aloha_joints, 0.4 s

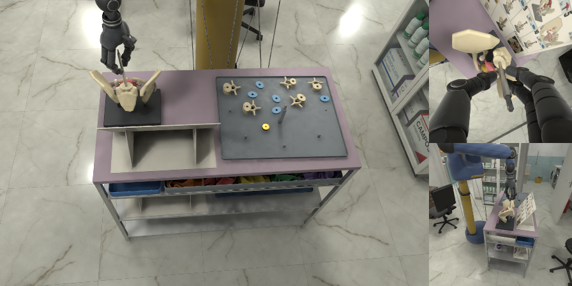R joints 82 130 -90 120 -79 -2 158, 168 -825 1180, 4 -6 -100, 22 -97 7, 12, tips 0 -18 177, 15 19 178, -15 14 178. Torso joints 946. Base. Camera 1013 -1221 2159, -34 38 -86, 67 74 6
[1.429, 2.261, -1.564, 2.096, -1.385, -0.030, 2.752, 0.08, 0.000, -0.018, 0.177, 0.015, 0.019, 0.178, -0.015, 0.014, 0.178, 0.946, 0.000, 0.000, 0.000]

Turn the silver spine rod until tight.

[1.419, 2.265, -1.567, 2.084, -1.366, -0.013, 2.438, 0.08, 0.000, -0.018, 0.177, 0.015, 0.017, 0.178, -0.015, 0.016, 0.178, 0.947, 0.000, 0.000, 0.000]
